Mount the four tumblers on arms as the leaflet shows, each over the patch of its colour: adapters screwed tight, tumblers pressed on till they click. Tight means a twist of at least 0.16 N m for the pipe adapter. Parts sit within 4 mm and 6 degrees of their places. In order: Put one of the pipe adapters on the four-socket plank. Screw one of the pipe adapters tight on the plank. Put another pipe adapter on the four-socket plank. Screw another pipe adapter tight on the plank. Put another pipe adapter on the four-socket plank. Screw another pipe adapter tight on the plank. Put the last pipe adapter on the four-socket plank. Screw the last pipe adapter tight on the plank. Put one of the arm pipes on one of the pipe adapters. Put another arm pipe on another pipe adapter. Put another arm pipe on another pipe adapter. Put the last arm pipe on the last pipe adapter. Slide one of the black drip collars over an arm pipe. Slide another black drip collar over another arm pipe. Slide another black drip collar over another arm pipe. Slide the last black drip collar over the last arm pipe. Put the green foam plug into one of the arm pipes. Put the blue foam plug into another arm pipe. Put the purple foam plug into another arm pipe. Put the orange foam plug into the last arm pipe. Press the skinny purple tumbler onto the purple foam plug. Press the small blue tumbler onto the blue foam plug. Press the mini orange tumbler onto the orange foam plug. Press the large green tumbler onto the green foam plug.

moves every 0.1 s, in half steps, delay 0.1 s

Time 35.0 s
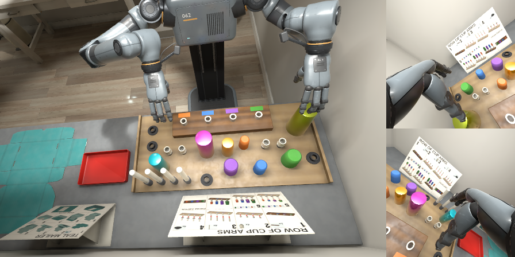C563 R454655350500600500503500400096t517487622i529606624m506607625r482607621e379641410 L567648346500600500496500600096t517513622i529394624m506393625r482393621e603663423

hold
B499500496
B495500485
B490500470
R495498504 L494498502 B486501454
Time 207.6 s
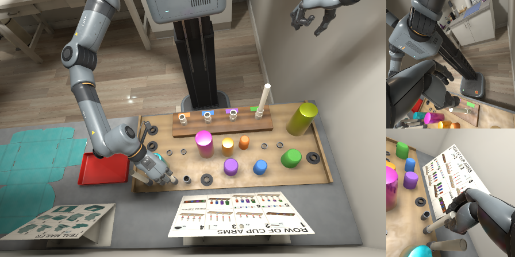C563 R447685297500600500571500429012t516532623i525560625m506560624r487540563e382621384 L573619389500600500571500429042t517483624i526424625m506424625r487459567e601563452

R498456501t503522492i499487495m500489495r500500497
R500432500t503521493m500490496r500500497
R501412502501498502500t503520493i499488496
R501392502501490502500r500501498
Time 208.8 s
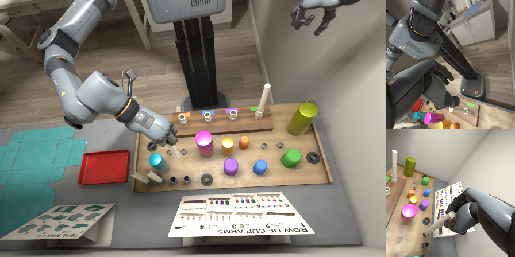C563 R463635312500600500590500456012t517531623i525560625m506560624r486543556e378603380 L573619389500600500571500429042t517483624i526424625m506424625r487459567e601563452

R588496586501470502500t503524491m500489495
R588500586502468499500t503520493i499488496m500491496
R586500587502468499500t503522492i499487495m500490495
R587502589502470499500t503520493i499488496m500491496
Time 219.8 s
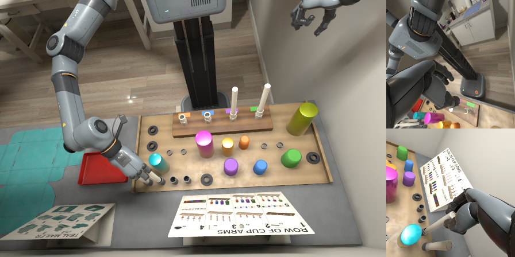C563 R432669297500600500572500431012t517531623i525560624m506560625r487540559e373614388 L573619389500600500571500429042t517483624i526424625m506424625r487459567e601563452

R512378519500476500500t503528488i499486495m500485493
R526388535500474500500t504529487i499485494m500485492r500501499
R544404555500470500500t503528488
R559426575501468502500i499486495r500501499
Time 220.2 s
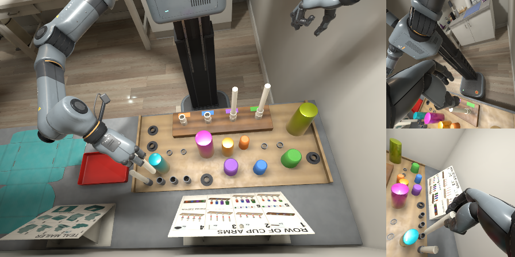C563 R436644301500600499583499445012t517532623i525560624m506560625r487542557e371604387 L573619389500600500571500429042t517483624i526424625m506424625r487459567e601563452

R570452590503468501500t503527489m500485493r500501499
R574474594502466499500
R577490597502466499500t503526490i499487495m500486493
R581498600502464499500t503525490
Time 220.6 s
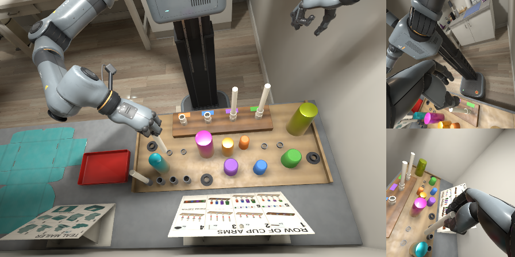C563 R450635320500600499594500466012t517532623i525560624m506560625r486543556e369601388 L573619389500600500571500429042t517483624i526424625m506424625r487459567e601563452

R581502600502464499500e515520489
R580502598502466499500t503524491i499488496m500487494
R578504599500468500500
R577506597500468500500
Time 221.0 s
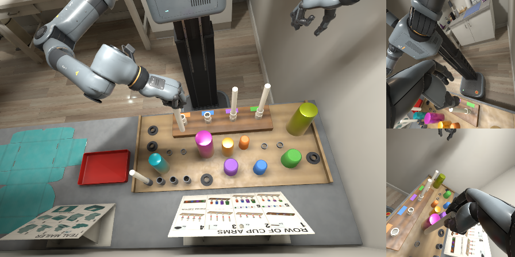C563 R468635341500600499600500491012t517532623i525560624m506560625r486543556e371604386 L573619389500600500571500429042t517483624i526424625m506424625r487459567e601563452

R576516595502468499500
R572532591502470499500t503523491
R561554576500474500500t502520493i499490496m500488495
R546568556500478500500t502521492i499489496m500488494
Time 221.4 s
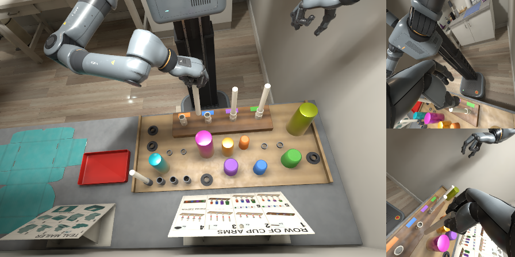C563 R484640361500600499599500514012t517532623i525560625m506560625r486543556e378608381 L573619389500600500571500429042t517483624i526424625m506424625r487459567e601563452

R526572535502484499500t503523492i499488496m500487494
R512566517502488499500t503523491
R502552506t503524490i499488495m500486493
R501536502499496498500t502521492i499489496m500488494
